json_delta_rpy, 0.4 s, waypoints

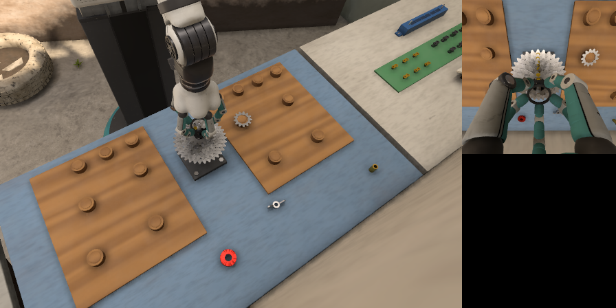R 544 110 172, 0 0 -100, 65 76 0, 40, tips 0 -28 147, 27 -9 147, 16 23 146, -16 23 146, -26 -9 146. Base. Camera 942 21 770, -43 20 -88, 33 94 5

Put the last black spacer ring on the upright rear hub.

{"arm": {"position": {"x": 1.1, "y": -1.2, "z": -28.4}, "rotation": {"roll": -0.2, "pitch": -0.3, "yaw": 0.0}, "grip": 0.16, "thumb": {"thumb_x": 0.0, "thumb_y": 2.0, "thumb_z": -1.6}, "index": {"index_x": -2.5, "index_y": 0.9, "index_z": -0.8}, "middle": {"middle_x": -1.7, "middle_y": -1.9, "middle_z": -1.0}, "ring": {"ring_x": 2.5, "ring_y": -2.9, "ring_z": -1.2}, "little": {"little_x": 1.9, "little_y": 0.7, "little_z": -1.0}}, "base": {"forward": -0.1, "left": 0.0, "turn_left": 0.0}}
